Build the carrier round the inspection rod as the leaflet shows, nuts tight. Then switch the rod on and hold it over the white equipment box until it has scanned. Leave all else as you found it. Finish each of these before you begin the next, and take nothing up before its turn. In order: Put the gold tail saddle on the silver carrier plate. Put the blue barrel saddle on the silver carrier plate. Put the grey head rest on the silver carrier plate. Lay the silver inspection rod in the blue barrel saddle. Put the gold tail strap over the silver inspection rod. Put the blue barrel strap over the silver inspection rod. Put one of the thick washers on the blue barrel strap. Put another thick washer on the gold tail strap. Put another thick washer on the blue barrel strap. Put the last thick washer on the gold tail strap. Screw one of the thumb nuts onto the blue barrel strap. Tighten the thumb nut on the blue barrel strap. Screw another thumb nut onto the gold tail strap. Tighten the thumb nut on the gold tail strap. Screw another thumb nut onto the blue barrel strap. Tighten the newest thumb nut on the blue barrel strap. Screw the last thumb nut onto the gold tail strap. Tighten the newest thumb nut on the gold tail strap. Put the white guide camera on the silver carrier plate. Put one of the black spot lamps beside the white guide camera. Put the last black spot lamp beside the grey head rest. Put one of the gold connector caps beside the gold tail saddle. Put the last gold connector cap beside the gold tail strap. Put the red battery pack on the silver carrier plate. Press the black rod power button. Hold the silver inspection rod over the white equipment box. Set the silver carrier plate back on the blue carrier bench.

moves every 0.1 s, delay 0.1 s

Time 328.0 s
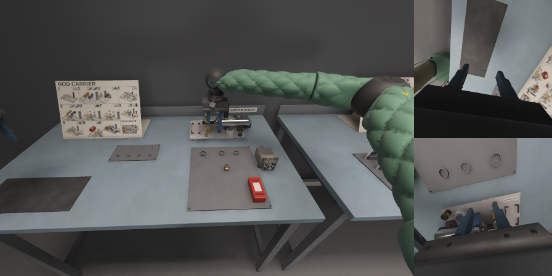C538 R509611412500600501400500494042e620548353 L341586343500600500493500600062e306552223 E500538

R514509447e522504488
R514508447
R514507448
R514508447
R513509448
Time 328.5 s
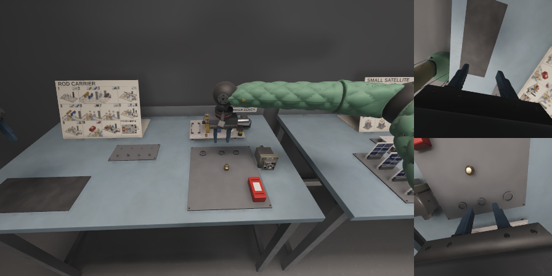C538 R516615384500600501400500494042e635549345 L341586343500600500493500600062e306552223 E500538

R512509453e514504490
R509512469
R505514483
R502510493
hold
